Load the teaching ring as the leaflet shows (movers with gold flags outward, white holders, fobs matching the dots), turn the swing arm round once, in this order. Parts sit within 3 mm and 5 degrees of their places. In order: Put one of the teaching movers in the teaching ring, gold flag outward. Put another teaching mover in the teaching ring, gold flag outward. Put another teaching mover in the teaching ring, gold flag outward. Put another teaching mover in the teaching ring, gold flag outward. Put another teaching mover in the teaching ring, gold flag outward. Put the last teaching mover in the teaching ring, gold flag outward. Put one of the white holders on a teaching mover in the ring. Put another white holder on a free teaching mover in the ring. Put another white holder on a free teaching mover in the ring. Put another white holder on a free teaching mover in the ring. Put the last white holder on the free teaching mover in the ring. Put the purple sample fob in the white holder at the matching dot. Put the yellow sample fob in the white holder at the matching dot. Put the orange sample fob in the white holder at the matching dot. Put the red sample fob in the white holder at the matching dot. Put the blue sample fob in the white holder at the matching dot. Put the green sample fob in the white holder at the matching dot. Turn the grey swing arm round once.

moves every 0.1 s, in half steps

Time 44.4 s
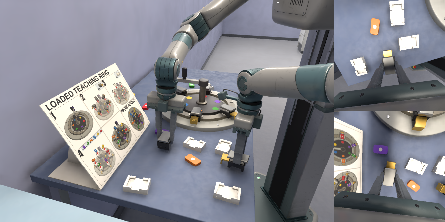C528 R500625433499600500596501471038e529538511 L560624403500600500543500590038e598526334

R513426639499394498500 L522390613500400500500e466548543
R520442659501384497500 L525396628500388500500
R524464666502378496500 L527420634500382500500
R527484666503374498500 L527444634500380500500
R528494665503370498500 L528466636500376500500
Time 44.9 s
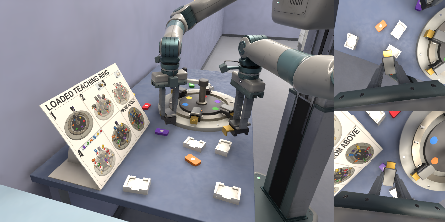C528 R503615462499600499589501546038e520532544 L565606427500600500471500596038e589539347

R527496666503366498500 L528480639500372500500
R527494666502366499500 L526488640500370500500
R520494659502372499500 L524492637500374500500
R518496650502380499500 L524494629501380502500e497598650
R512498627502398499500 L523492625501386502500e475564636
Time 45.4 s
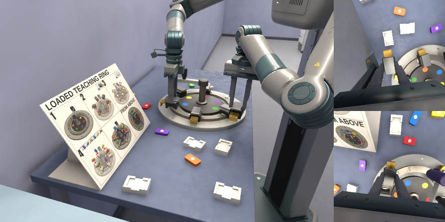C528 R507615493499600499520501598038e520522573 L569604454501600500408501540038e585562375

R510502600502418499500 L521492622501388502500e450530622
R508504572502438499500 L518490621501386502500e431506615
R508512543502460499500 L520494625500384500500e432498620
R506518523 L522498631502380499500e442498627
R505520507 L524500637501376502500e452500635
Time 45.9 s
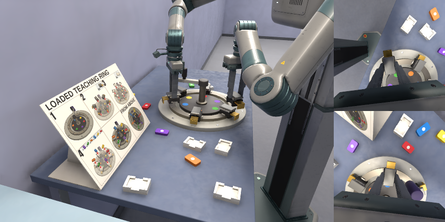C528 R509617507500600500479500598038e523517585 L573603479500600499407500463038e574566401

R501518502 L524500641501374502500e463498637
R501512497 L524498644501370502500e475498643
L524500648503364501500e490500645
L525516646503366501500e496496636
L524538641501372502500e495488623
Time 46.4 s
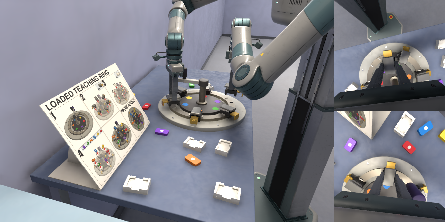C528 R508620507500600500478500597038e523519584 L578604508500600499471500404038e570566429

L521558615501394502500e487478591
L517570581501424502500e478474556
L511564544503456501500e475476524
L506552515503478501500e476480504
L504532502e482486495
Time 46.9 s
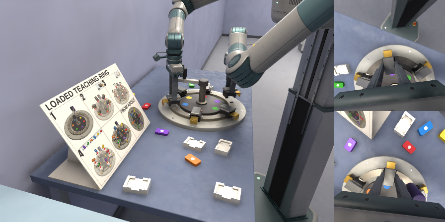C528 R508620507500600500478500597038e523519584 L581615524500600499520499402038e567562442

R502496499
L502506496
hold
hold
hold
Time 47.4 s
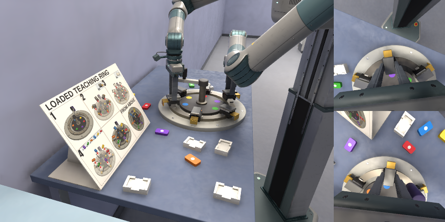C528 R508620507500600500478500597038e523519584 L581619524500600500522500403038e566561441

hold
hold
R503496498
R504496495 L504498495
hold
R503496493
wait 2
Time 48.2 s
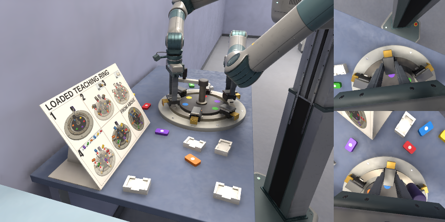C528 R508619507500600500478500597038e523519583 L581619523500600500522500402038e566561441

hold
hold
R502504499 L503502498e493494500
R499510498500498500500 L503508498e487490499
R499516498 L505514497e484486499
R498518497 L503518498e484486499
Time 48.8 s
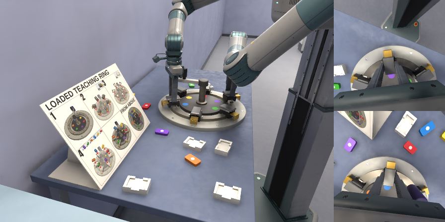C528 R508621507500600500477500597038e523520583 L581621523500600500522500402038e565560441

R501516497 L503520498e490490500
R501512497 L503518498
R502506499
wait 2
L502500499
hold
